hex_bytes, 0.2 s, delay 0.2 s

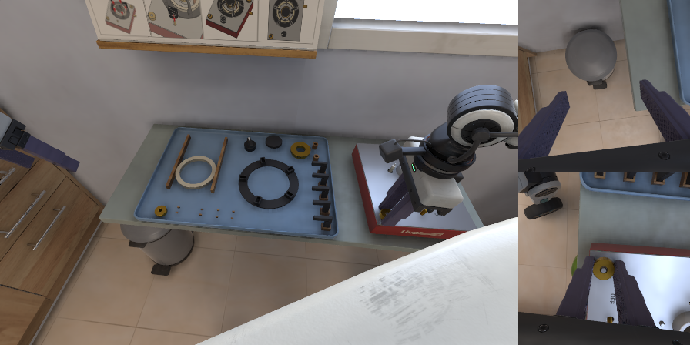R 279 444 235, 0 100 0, 16 0 99, 26. L -447 370 316, 3 95 31, 99 0 -10, 93. Base. Head -20 52. Camera 514, 0 79 62, 100 0 0

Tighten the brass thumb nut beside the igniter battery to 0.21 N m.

800800800800800800B73800800800800800800450800800800800800
